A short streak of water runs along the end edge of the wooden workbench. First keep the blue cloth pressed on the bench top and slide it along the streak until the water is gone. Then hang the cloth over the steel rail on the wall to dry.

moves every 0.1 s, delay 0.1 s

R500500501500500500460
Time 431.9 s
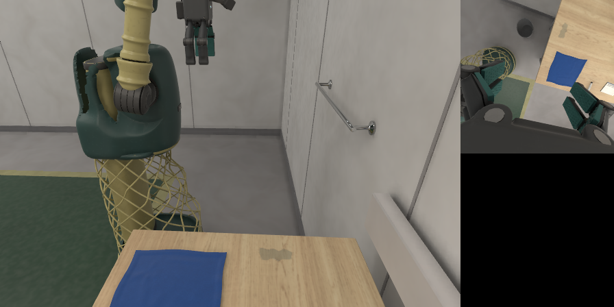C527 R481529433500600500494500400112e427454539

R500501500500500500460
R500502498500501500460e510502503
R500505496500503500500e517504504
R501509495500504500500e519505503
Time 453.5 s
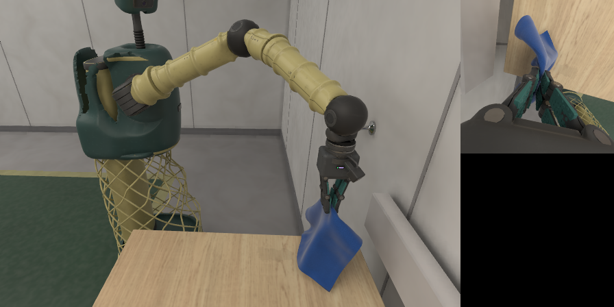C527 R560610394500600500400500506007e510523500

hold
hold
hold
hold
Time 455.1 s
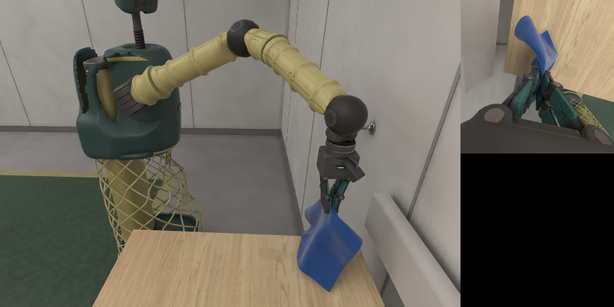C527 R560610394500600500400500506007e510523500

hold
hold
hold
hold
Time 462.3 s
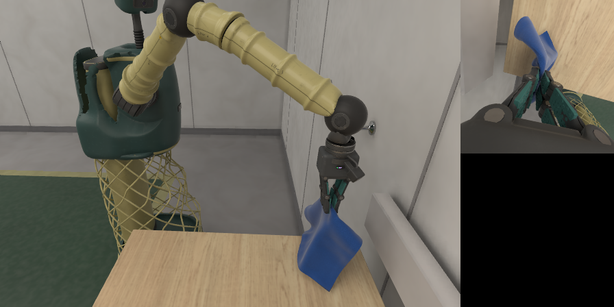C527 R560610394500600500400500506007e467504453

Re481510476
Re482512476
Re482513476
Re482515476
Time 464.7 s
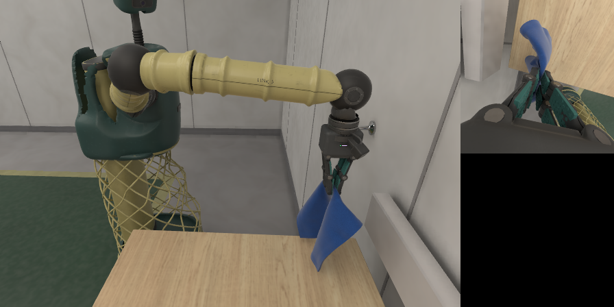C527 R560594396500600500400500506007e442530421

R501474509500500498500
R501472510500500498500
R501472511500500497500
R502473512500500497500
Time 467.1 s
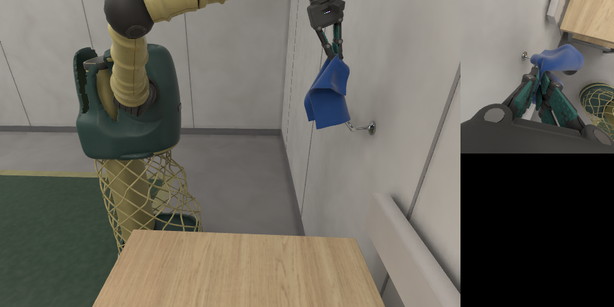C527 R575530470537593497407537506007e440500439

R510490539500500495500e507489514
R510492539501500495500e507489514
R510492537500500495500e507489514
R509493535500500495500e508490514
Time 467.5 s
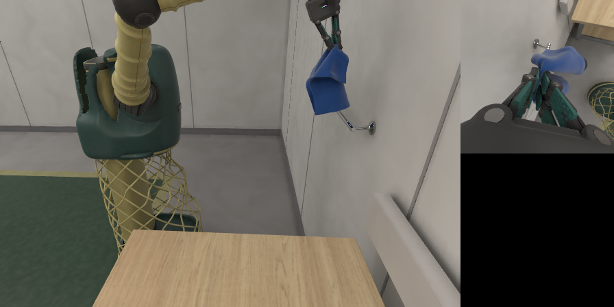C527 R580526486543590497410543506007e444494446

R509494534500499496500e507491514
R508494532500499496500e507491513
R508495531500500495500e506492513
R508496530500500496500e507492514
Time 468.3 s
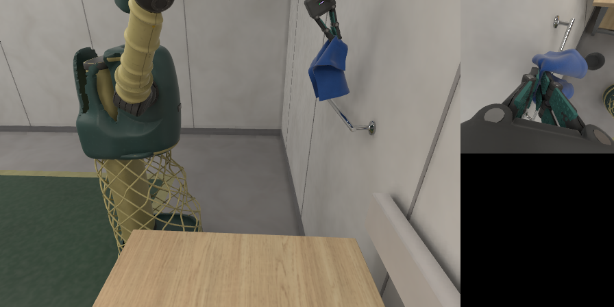C527 R588523512552585496415553506007e451487459

R505500520500500497500
R505500519
R505499516500500498500
R505499514500500497500
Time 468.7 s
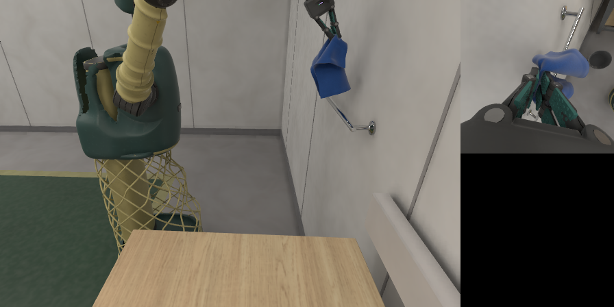C527 R590523520555584496417555506007e454484465

R504499513500499497500e504499504
R503499511e504501503
R502500506500500498500
hold
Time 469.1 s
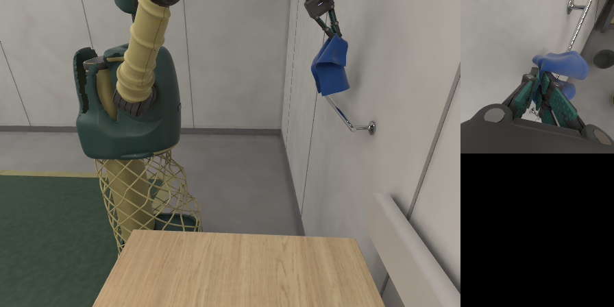C527 R592523525557582496418557505007e455484467

hold
hold
hold
hold
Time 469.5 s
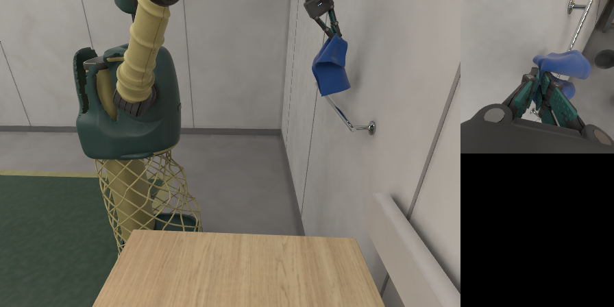C527 R592523525557582496418557505007e455484466

hold
hold
hold
R500500501
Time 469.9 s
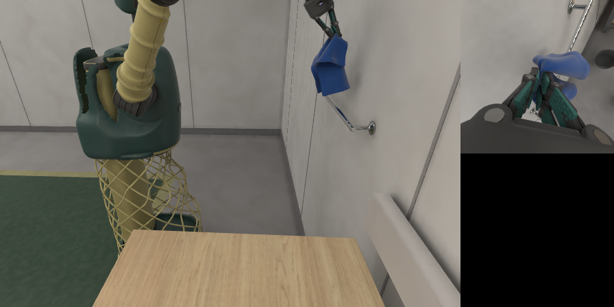C527 R592523525557582496418557505007e455484466

hold
hold
hold
hold
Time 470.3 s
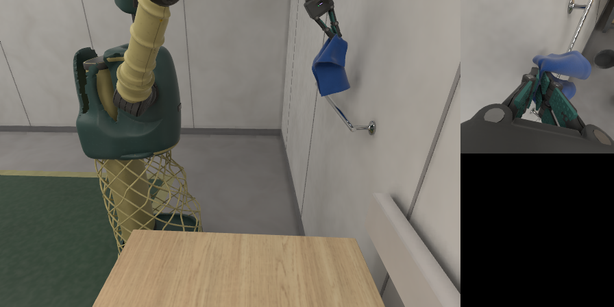C527 R592523525557582496418557505007e455484466

hold
hold
hold
hold
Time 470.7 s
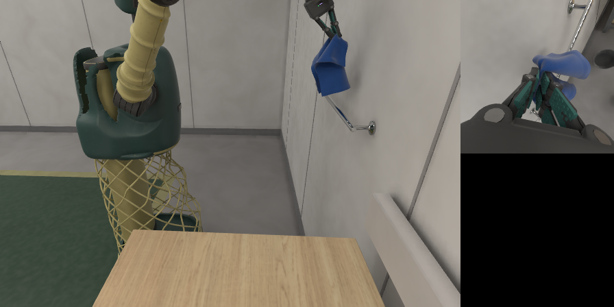C527 R592523525557582496418557505007e455484466

hold
hold
hold
hold
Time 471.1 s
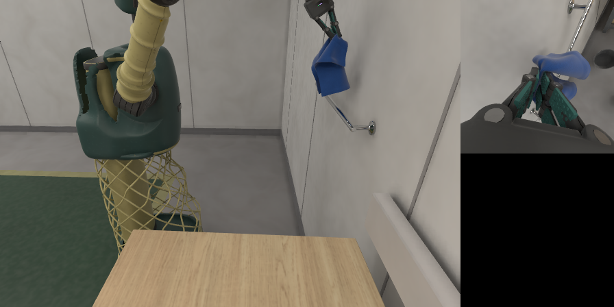C527 R592523525557582496418557505007e455484466

hold
hold
hold
hold
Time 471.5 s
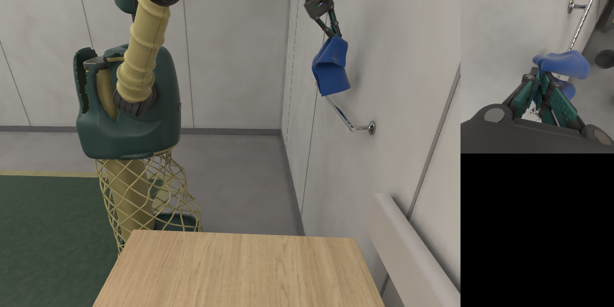C527 R592523525557582496418557505007e455484466

hold
hold
hold
hold
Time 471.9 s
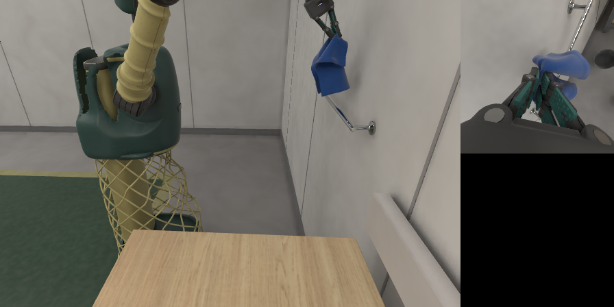C527 R592523525557582496418557505007e455484466

hold
hold
hold
hold
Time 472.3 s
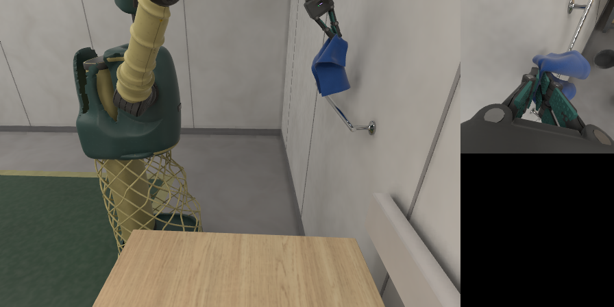C527 R592523525557582496418557505007e455484466

hold
hold
R502499500
R504499500
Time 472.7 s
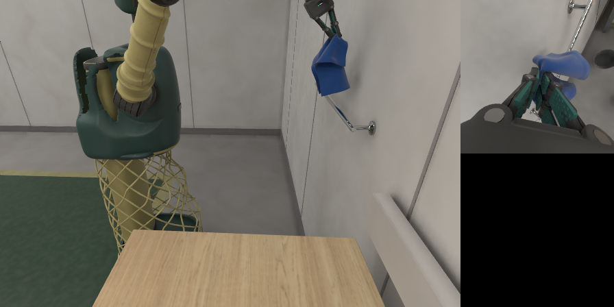C527 R592523525557582496418557505007e455484467

R507500500
R510501500
R514501499
R516501499
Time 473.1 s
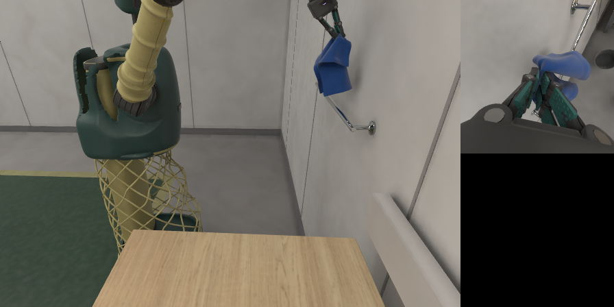C527 R596523524557582496418557505007e458485469

R517501499e514505505
R518501499e515506505
R518501499e514505507
R517500500e513504508
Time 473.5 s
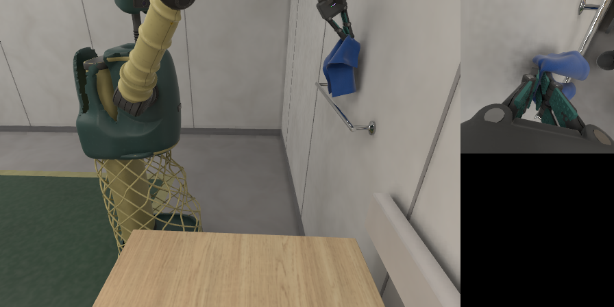C527 R605524523557582496418557505007e465487471

R514500501e511504506
R511500500
R508500499
R505500500
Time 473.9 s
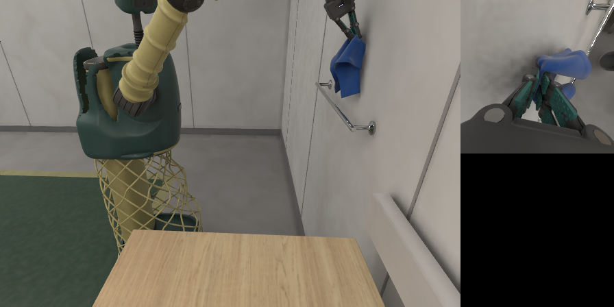C527 R610524523557582496418557505007e469488474

hold
hold
R500499500
hold
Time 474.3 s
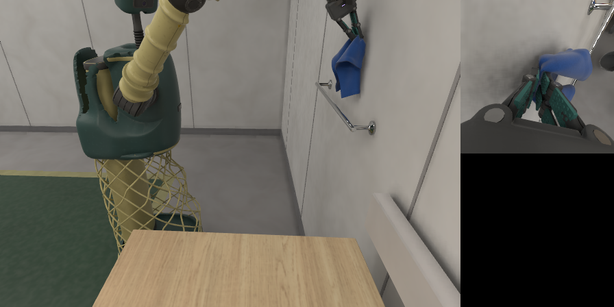C527 R610524523557582496418557505007e469489474

hold
R500500501
hold
R500500501
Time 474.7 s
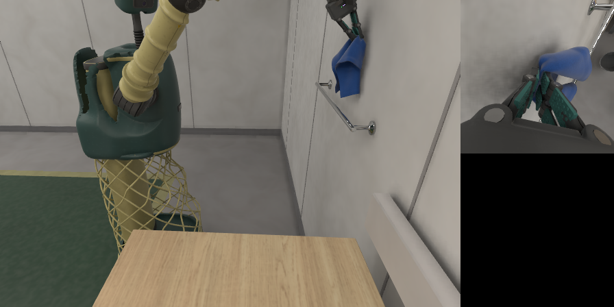C527 R611525523557582496418557505007e469489474

hold
hold
hold
hold
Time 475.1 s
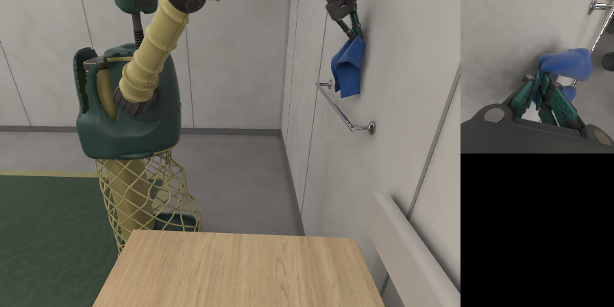C527 R611525523557582496418557505007e469489474

hold
hold
hold
hold
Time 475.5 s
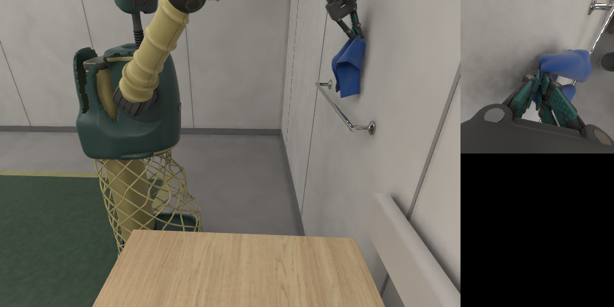C527 R611525523557582496418557505007e469489474

hold
hold
hold
hold
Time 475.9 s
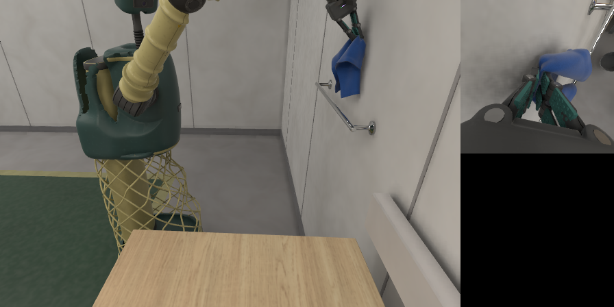C527 R611525523557582496418557505007e469489474

hold
hold
hold
hold
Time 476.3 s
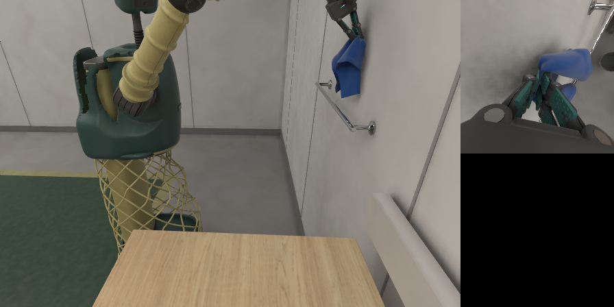C527 R611525523557582496418557505007e469489474

hold
hold
hold
hold
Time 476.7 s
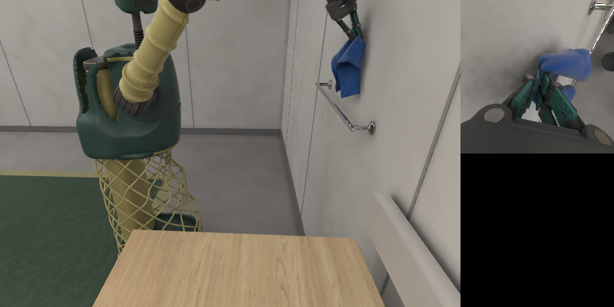C527 R611525523557582496418557505007e469489474

hold
R499501501
R499502501
R500504501
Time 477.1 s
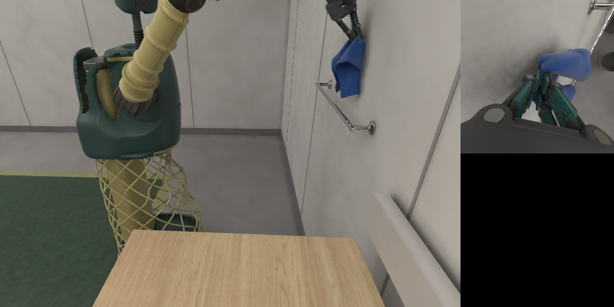C527 R611525523557582496418557505007e469489474

R500506501
R501509500
R501510500
R500511500
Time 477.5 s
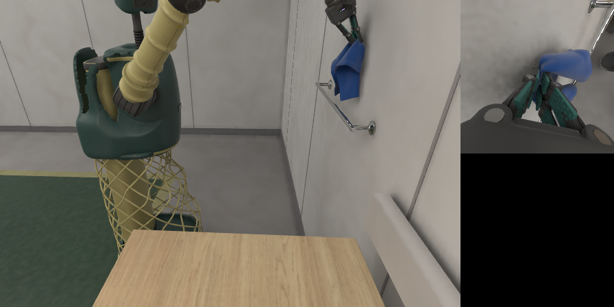C527 R611529523557582496418557505007e470489474

R500513500
R500514500e502505495
R500514500
R500514500
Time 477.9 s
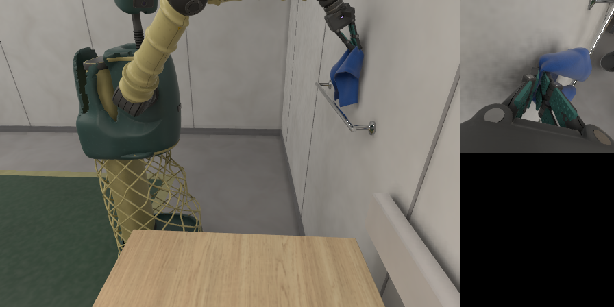C527 R611535523557582496418557505007e470491472

R499513501
R499512502500500500500
R500511502
R501510501
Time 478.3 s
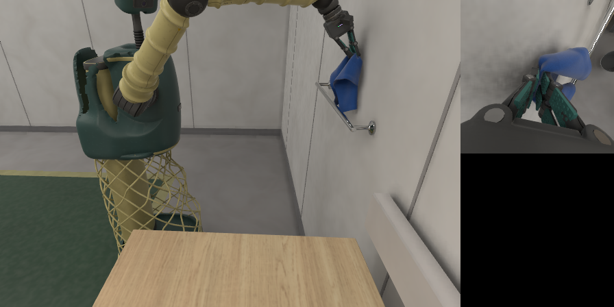C527 R611541523557582496418557505007e471491472

R501507500
R500504500
R499502500
R499501501
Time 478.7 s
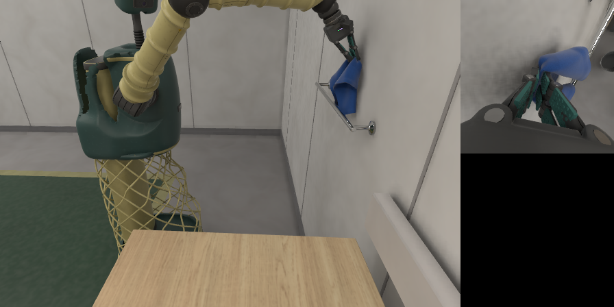C527 R611543523557582496418557505007e471492471

hold
hold
hold
R500501500
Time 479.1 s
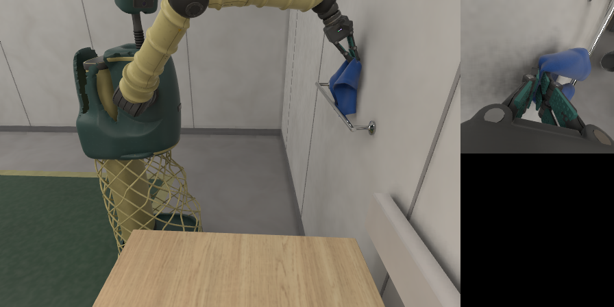C527 R611543523557582496418557505007e471492471

R500504500e501503497
R499506501e501503496
R498507501
R498507500
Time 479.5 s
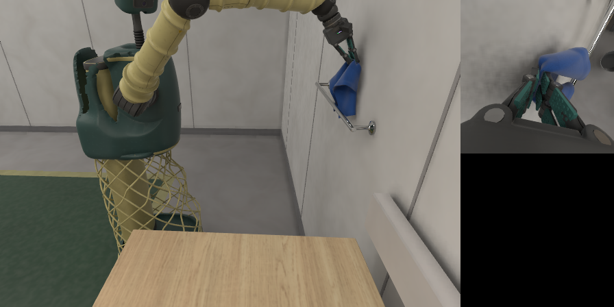C527 R611546523557582496418557505007e471492470

R497508501
R495510501
R493511501
R491510501
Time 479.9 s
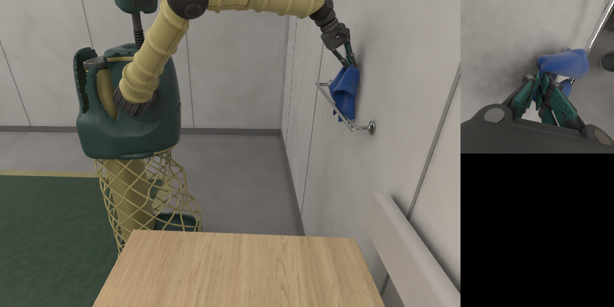C527 R609550523557582496418557505007e470492469

R490510501
R489510501e495501493
R488510501
R488508501
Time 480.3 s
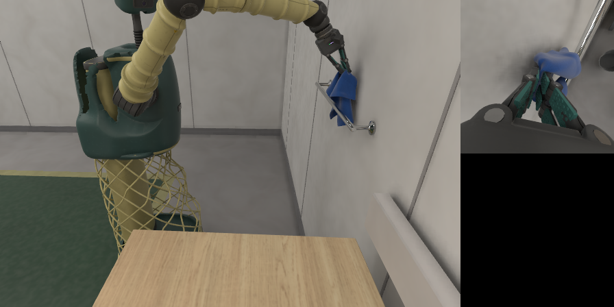C527 R604555524557582496418557505007e468492467

R487506502
R486507503
R486507502
R487506501e493500494
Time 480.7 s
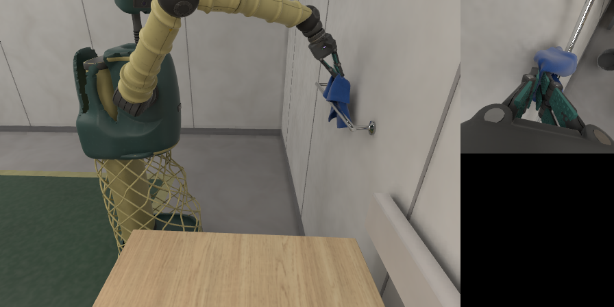C527 R598558524557582496418557505007e464491465

R488506501
R490505501
R491505502
R492503502
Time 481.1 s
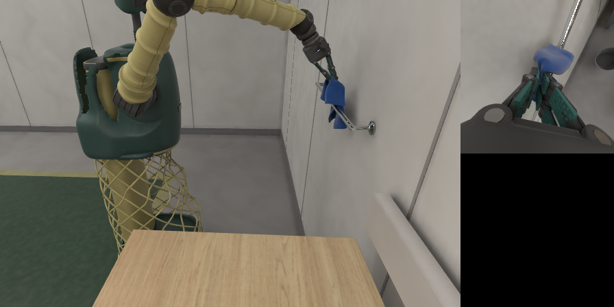C527 R594561524557582496418557505007e462491463

R493502501
R495501501
R497501501
R498501501
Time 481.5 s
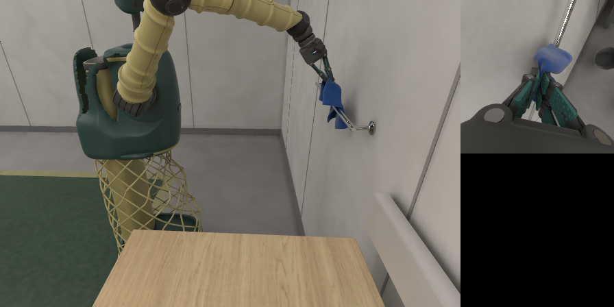C527 R591562525557582496418557505007e460490463

hold
hold
hold
hold
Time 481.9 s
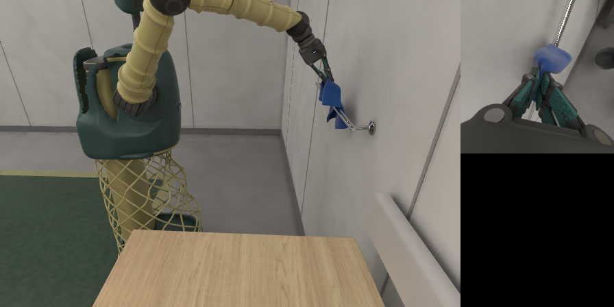C527 R591562525557582496418557505007e460490463

hold
hold
hold
R499500500
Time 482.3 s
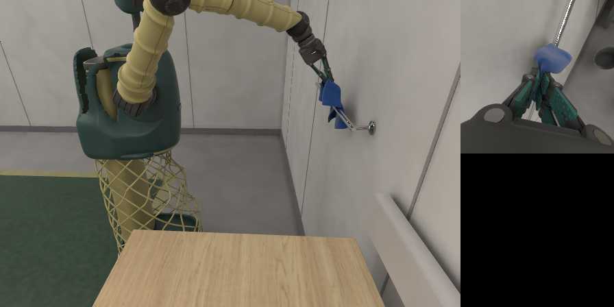C527 R591562525557582496418557505007e460490463

R497500500
R495500500
R494500500
R494500501
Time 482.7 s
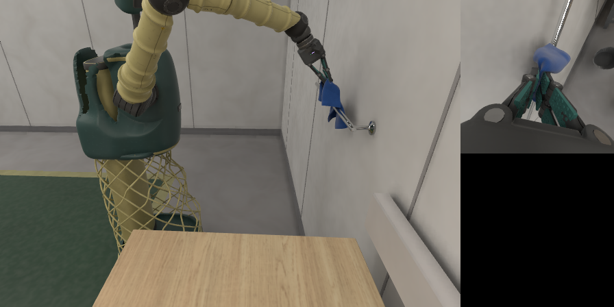C527 R589562525557582496418557505007e458489462

R493501501e497500496
R492502501e496501495
R491502501
R491503501
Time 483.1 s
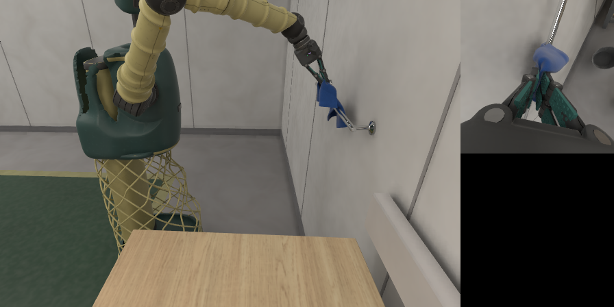C527 R586563525557582496418557505007e457489461

R492505502
R494508502
R496509501
R498510500
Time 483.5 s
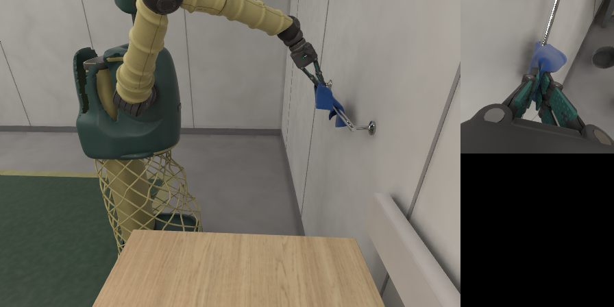C527 R583567525557582496418557505007e455489460

R499510500
R500510501e504504498
R502509501
R503508500
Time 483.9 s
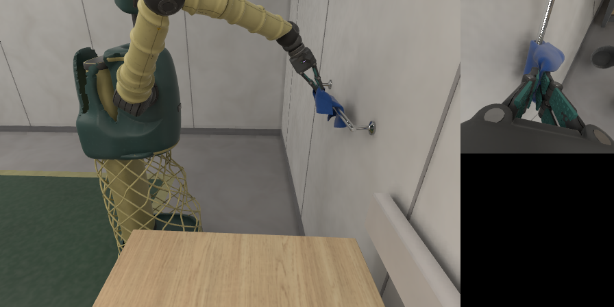C527 R583571525557582496418557505007e457490460

R503507500
R502505500
R501504500
R501503500
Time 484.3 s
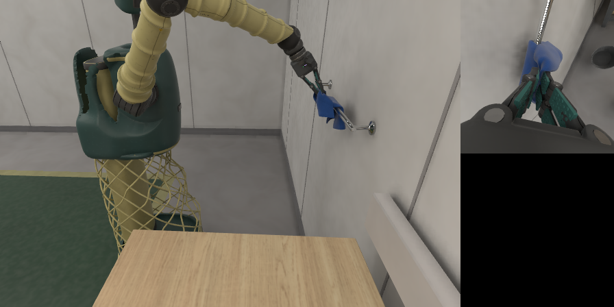C527 R584574525557582496418557505007e458490460

R501503500
hold
hold
hold
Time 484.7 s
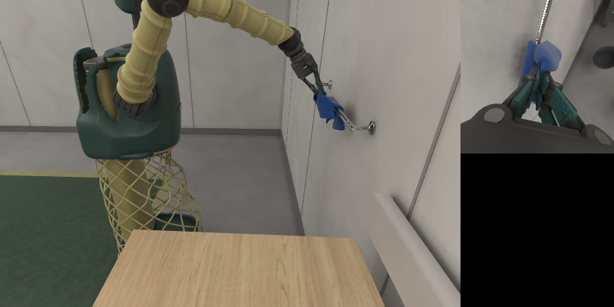C527 R585575525557582496418557505007e459491460

hold
hold
hold
hold
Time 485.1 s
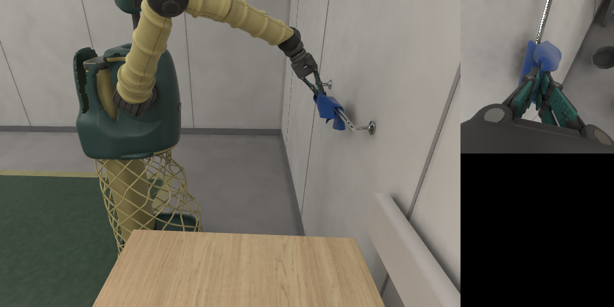C527 R585575525557582496418557505007e459491460

R500501501
R500503501
R500506501
R499508500
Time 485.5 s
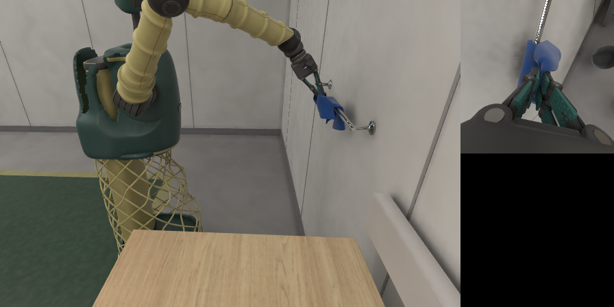C527 R585576525557582496418557505007e459491461

R499510500
R500512500e505504499
R500513500
R500513500
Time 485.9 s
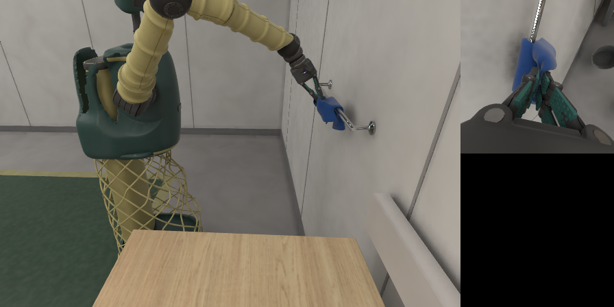C527 R585581525557582496418557505007e461492461

R500513501
R499512502
R499511501
R499509500
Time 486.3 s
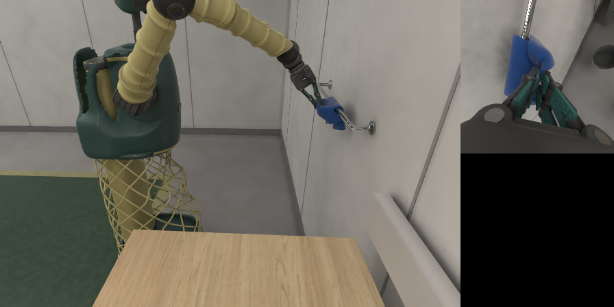C527 R584587525557582496418557505007e463492462

R499507500
R499504501e502503498
hold
R500500500
